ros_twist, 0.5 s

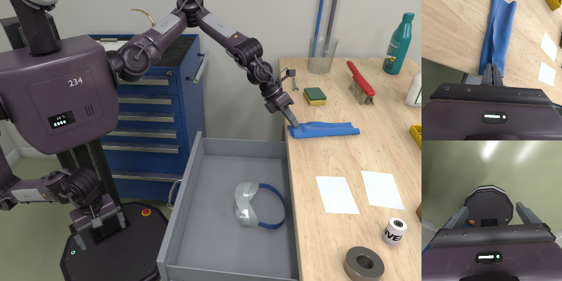R 318 -61 17, 0 0 -100, 0 -100 0, 110. L 443 609 183, 56 30 -77, 80 -44 41, 2. Camera 954 -94 737, -66 46 -59, 60 80 -5

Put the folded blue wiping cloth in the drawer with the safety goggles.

right_twist: {linear: {x: 0.000, y: 0.000, z: 0.000}, angular: {x: 0.00, y: 0.00, z: 0.00}}
right_gripper: {position: 0.110}
left_twist: {linear: {x: 0.000, y: 0.000, z: 0.000}, angular: {x: 0.00, y: 0.00, z: 0.00}}
left_gripper: {position: 0.033}
